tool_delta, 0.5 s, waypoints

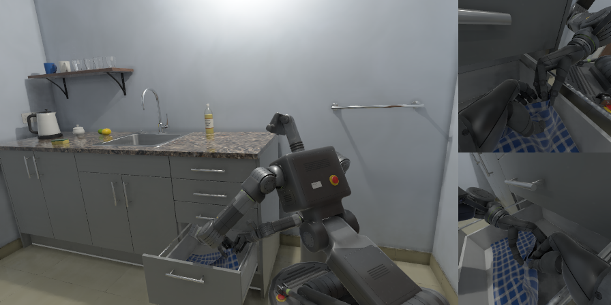R -26 871 1296, -66 68 -32, -37 7 93, 0, tips 14 41 126, 17 53 126, 4 49 126, -12 47 122, -28 50 110. L -50 897 1310, 52 74 -42, -63 0 -78, 50, tips 15 -15 124, 21 -79 125, 4 -79 126, -13 -80 122, -27 -81 109. Camera 1250, -1 24 97, 100 6 0

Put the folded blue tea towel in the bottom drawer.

R500500500500500500501t504528489i502482493m500493497r500500500l500500500 L499500504500500500482t500492500i500509500m500511500r500511500l500510500
